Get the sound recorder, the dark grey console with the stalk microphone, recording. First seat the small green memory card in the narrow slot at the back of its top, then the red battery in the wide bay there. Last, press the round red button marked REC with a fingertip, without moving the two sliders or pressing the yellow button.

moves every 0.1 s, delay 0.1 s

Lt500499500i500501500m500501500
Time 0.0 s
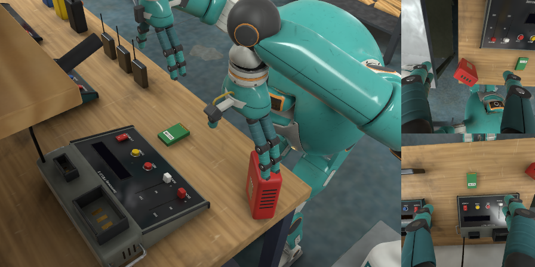C544 R478623443499600499563500422126t500425646i512574647m488574647e454600505 L520624374499600500436499577126t500575645i512426647m488426647e583601357

R494502504498496501500e499499511 L496504506500500499500t500491500i500509500m500509500e498497502
R485504509494489503500e497497528 L490510515500501498500t500488500i500512500m500512500e493491506
R478506514491485504500e497499540 L483516525500501498500t500489500i500511500m500511500e489486510
R475507516490483504500e496505543 L479520531500501498500t500492500i500511500m500511500e484485513
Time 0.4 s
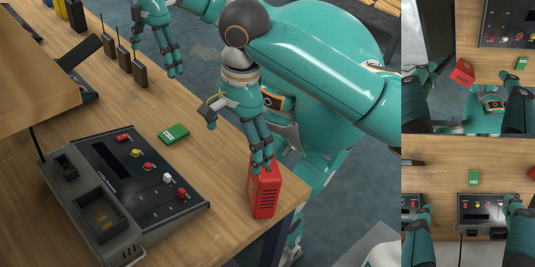C544 R472625446496600491573497432126t500425646i512574647m488574647e453600515 L516628380501600500437501578109t500564646i512438647m488438647e581597359

R474508516490482504500 L477523534500501498500t500494500i500511500m500511500e476492512
R474507515489482504500 L476523535500501498500t500494500i500511500m500511500e471498511
R474507515489483504500 L476525536t500494500i500511500m500511500e469502511
R474507515490483505500 L477525537500501499500t500493500i500504500m500504500e469503513
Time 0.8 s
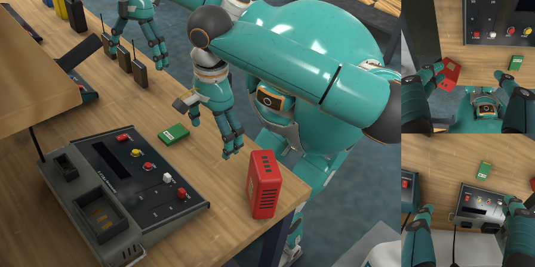C544 R461628453494596474589493455126t500425646i512574647m488574647e452606533 L506638396505600500438503578088t500556646i512451647m488451647e569595365

R475507515490483505500 L478525537t500492500i500504500m500504500
R475508515490482505500 L478525536t500492500i500503500m500503500
R474508515490482504500 L478525536t500499500i500504500m500504500
R474507515490482504500 L478525537500500501500t500488499i500514499m500514499
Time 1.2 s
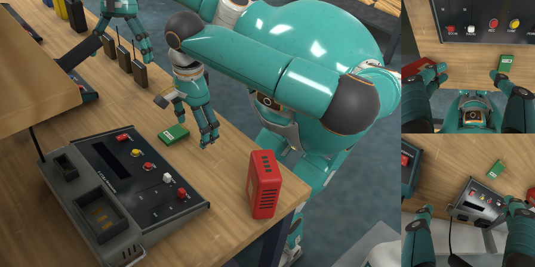C544 R449631459497591459598495480126t500425646i512574647m488574647e455612549 L496649412506600500439504579076t500548646i512455647m488455647e555598371

R475507514490483504500 L478525537500500502500t500498500i500501500m500501500
R477507513491485504500 L479525537t500496500i500502500m500502500
R484504509493489503500 L480524536501499502500t500503500i500494500m500494500
R493502504 L481524535501499503500
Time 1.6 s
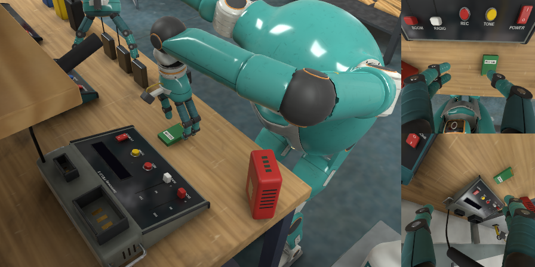C544 R440634464502585447600499503126t500425646i512574647m488574647e459614560 L487660428504600500438503579068t500544646i512459647m488459647e542602381

L484520530500499503500
R500500500 L488516524500499503500
L491510515
L496506507
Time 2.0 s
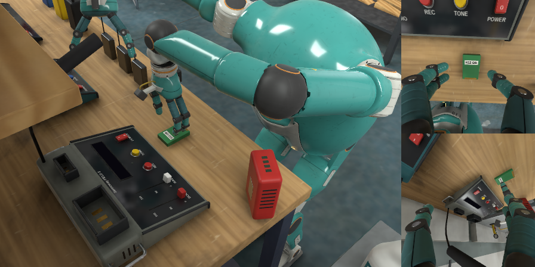C544 R440634464502585447600500504126t500425646i512574647m488574647e460614561 L481667439500600500437500578072t500545646i512456647m488456647e535605388

L499502503
hold
hold
hold
L500510500t500495500i500505500m500505500
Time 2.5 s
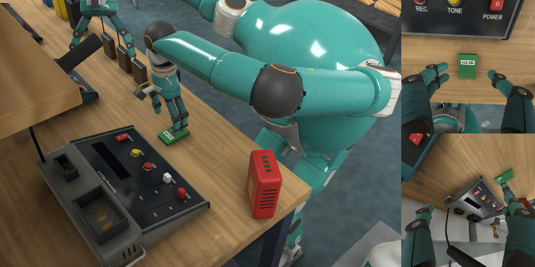C544 R440634464502585447600500504126t500425646i512574647m488574647e460614560 L480667440500600500437500578072t500545646i512456647m488456647e535606388

L500521501
L501527501
L500526500t500492499i500506500m500506500
L500523500t500499500i500501500m500501500
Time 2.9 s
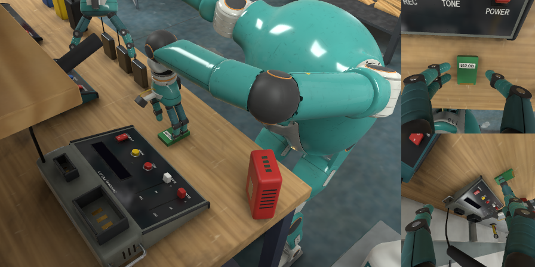C544 R440634464502585447600500504126t500425646i512574647m488574647e460614560 L480676440500600500437500578063t500540646i512461647m488461647e533611388

L501518500
L501509500
hold
Lt500501500
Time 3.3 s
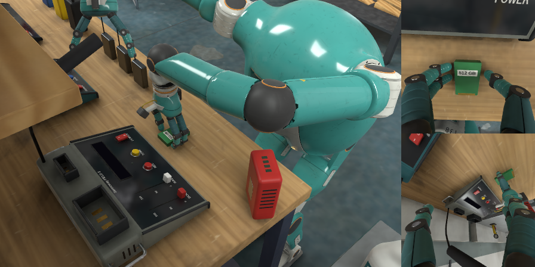C544 R440634464502585447600500504126t500425646i512574647m488574647e460614560 L481682440500600500437500578060t500539646i512462646m488462646e532613387

hold
Lt500496500i500504500m500504500
Lt500495500i500505500m500505500
hold
Lt500495500i500505500m500505500
L500502500t500495500i500505500m500505500
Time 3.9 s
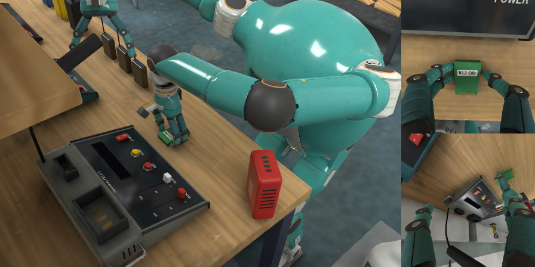C544 R440634464502585447600500504126t500425646i512574647m488574647e460614560 L481682440500600500437500578053t500535646i512466646m488466646e532613387

Lt500495500i500505500m500505500
Lt500495500i500505500m500505500
Lt500495500i500505500m500505500
Lt500499500i500505500m500501500
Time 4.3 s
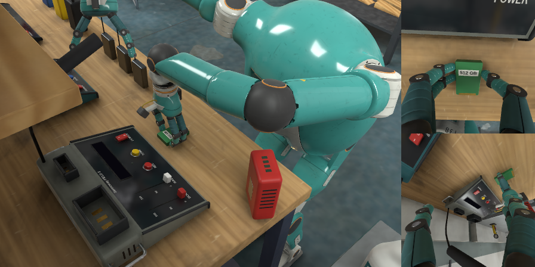C544 R440634464502585447600500504126t500425646i512574647m488574647e460614560 L481682440500600500437500578046t500533646i512470647m488470647e532613387

Lt500487497i500508498m500508498
Lt500475491i500517495m500518495
Lt500465486i500525492m500525492
L500500500m500525492
L499488500i500526492m500526492
L498475498499500502500
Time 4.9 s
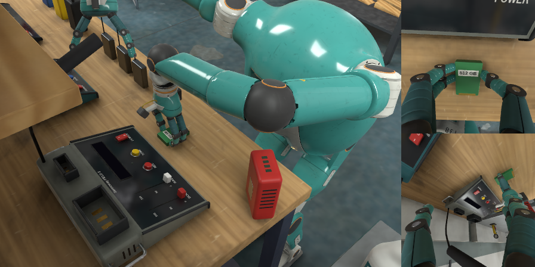C544 R440634464502585447600500504126t500425646i512574647m488574647e460614560 L480680440500600500437500578042t500530645i512471646m488471646e532612388

L493468494493502509500
L487469490487503515500
L480471485484504520500
L476474482483504522500e510473508
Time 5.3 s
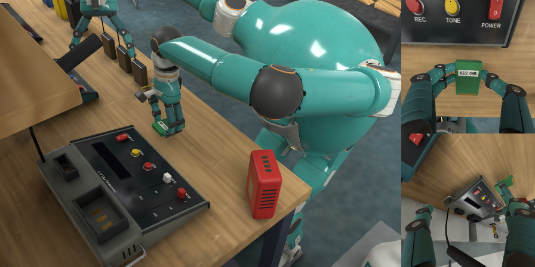C544 R440634464502585447600500504126t500425646i512574647m488574647e460614560 L474667435479597484440500580042t500530645i512471646m488471646e536602389

L474476480482503523500e510475508
L473478478482502524500
L471479477483502525500
L470480476483501525500
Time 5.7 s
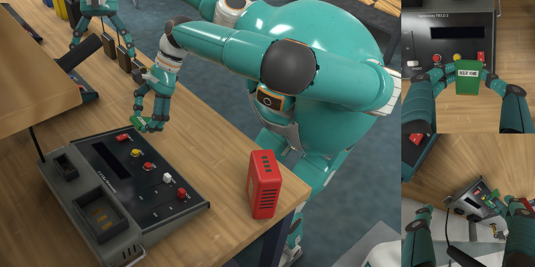C544 R440634464502585447600500504126t500425646i512574647m488574647e460614560 L464658427451579464443501582042t500530645i512471646m488471646e539593392

L468482474483501525500
L466483474483501524500
L465485472483499524500
L464487470483498524500e486513510
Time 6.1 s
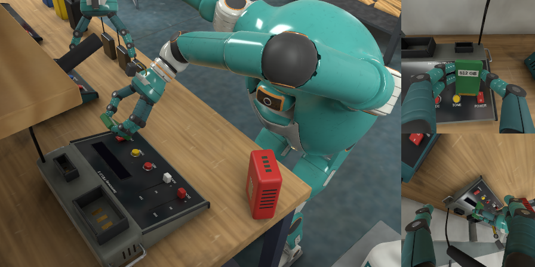C544 R440634464502585447600500503126t500425646i512574647m488574647e460614560 L449649415427546449443501582042t500530645i512471646m488471646e537594395

L464491469484497522500e484518510
L465494470486497520500e483523509
L472500475490497515500
L479503481493497511500
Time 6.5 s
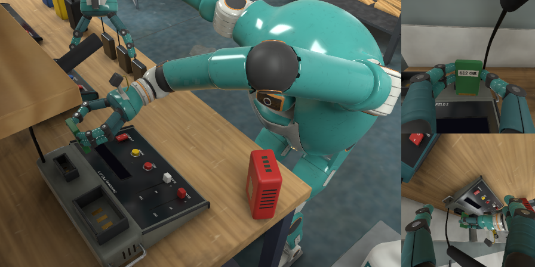C544 R440634464502585447600500503126t500425646i512574647m488574647e460614560 L433644402421510440439501579042t500530645i512471646m488471646e531603398

L488504488496498506500
L495503494498499503500
hold
hold
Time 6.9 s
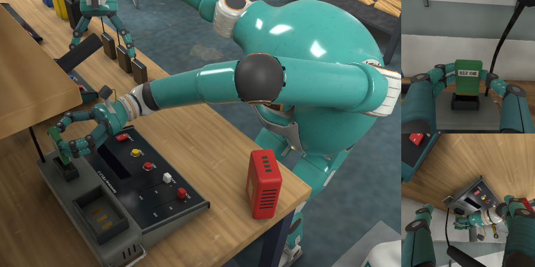C544 R440634464502585447600500504126t500425646i512574647m488574647e460614560 L429645397422500437437500578042t500530645i512471646m488471646e528607399

hold
L499502497
L498506496
L499510497
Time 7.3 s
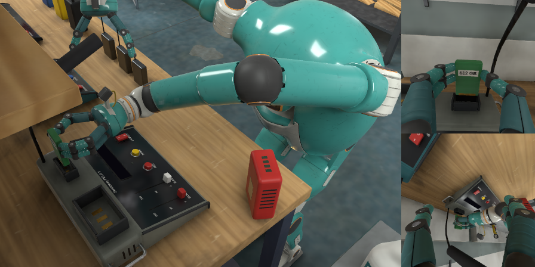C544 R440634464502585447600500504126t500425646i512574647m488574647e460614560 L428647396422500437437500578042t500530645i512471646m488471646e528608399

L500513499
L500515500
L500517500
L500523500
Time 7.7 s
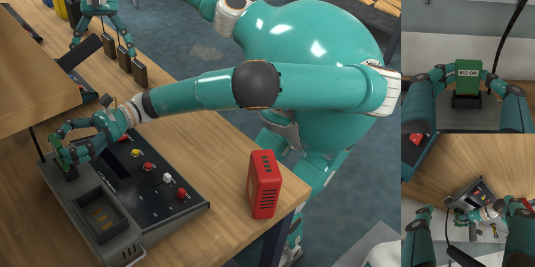C544 R440634465502585447600500504126t500425646i512574647m488574647e460614560 L429649396422497437437499578042t500530645i512471646m488471646e527611399

L499527499
L499519499
hold
hold
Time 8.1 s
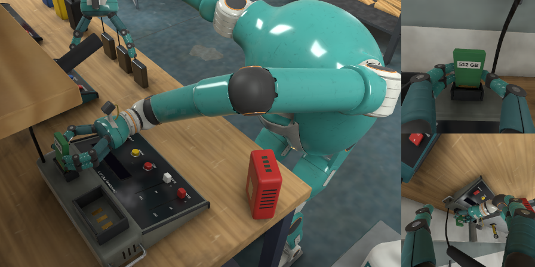C544 R440634465502585447600500503126t500425646i512574647m488574647e460614560 L429654397422498437437500578042t500530645i512471646m488471646e526614399

hold
Lt500475492i500520495m500520495
Lt500491498i500507499m500507499
Lt500501500i500499500m500499500
Lt500502500i500498500m500498500
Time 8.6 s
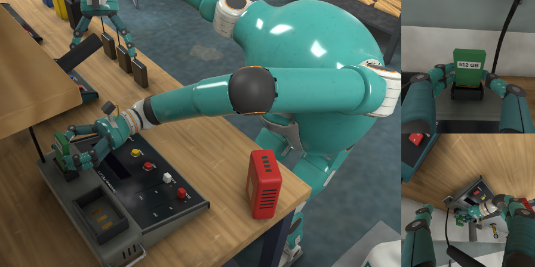C544 R440634464502585447600500504126t500425646i512574647m488574647e460614560 L429655396422499437437500578044t500531645i512470646m488470647e526615399

Lt500503500i500497500m500497500
Lt500503500i500496500m500496500
Lt500508500i500492500m500493500
hold
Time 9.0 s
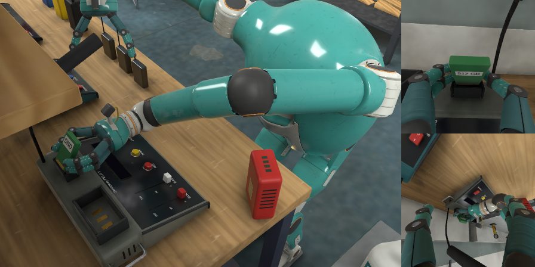C544 R440634464502585447600500504126t500425646i512574647m488574647e460614560 L429656396422500437437500578051t500534645i512467646m488467647e526615399

Li500496500
Lm500498500
hold
hold
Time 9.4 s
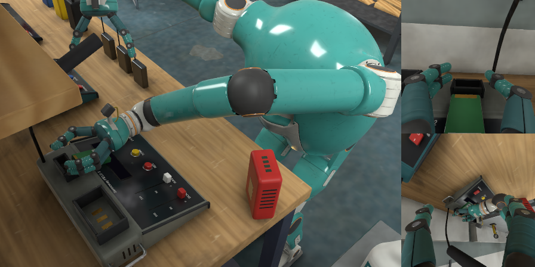C544 R440634464502585447600500504126t500425646i512574647m488574647e460614560 L429656396422500437437500578062t500540645i512462646m488462647e526615399

hold
hold
hold
hold
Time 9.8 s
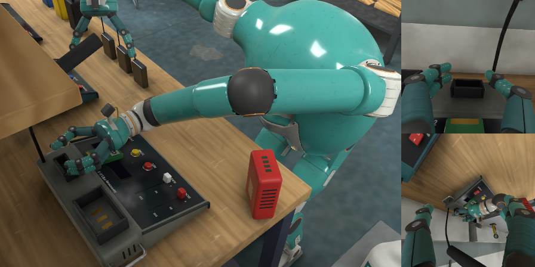C544 R440634464502585447600500504126t500425646i512574647m488574647e460614560 L429656396422500437437500578062t500540645i512462646m488462647e526615399

hold
hold
hold
R502504493501503499500t500507500i500493500m500493500 L506489504500500499500t500507500i500492500m500492500
